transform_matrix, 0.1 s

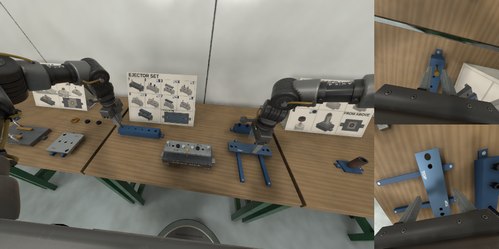R 519 -283 72, 0 0 -100, 100 -5 0, 76. L 589 425 92, 0 0 -100, 100 -6 0, 22. Base. Camera 131 7 578, 69 6 -72, 9 -100 0
right matrix: 0.050 0.999 -0.001 0.519 0.999 -0.050 -0.001 -0.283 -0.001 0.000 -1.000 0.072; gripper: 0.076
left matrix: 0.055 0.998 0.001 0.589 0.998 -0.055 0.004 0.425 0.004 0.000 -1.000 0.092; gripper: 0.022
base: 0.000 0.000 0.000

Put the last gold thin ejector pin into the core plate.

right matrix: 0.050 0.999 -0.001 0.519 0.999 -0.050 -0.002 -0.283 -0.002 0.000 -1.000 0.072
left matrix: 0.056 0.998 0.001 0.590 0.998 -0.056 0.004 0.426 0.004 0.001 -1.000 0.092; gripper: 0.019
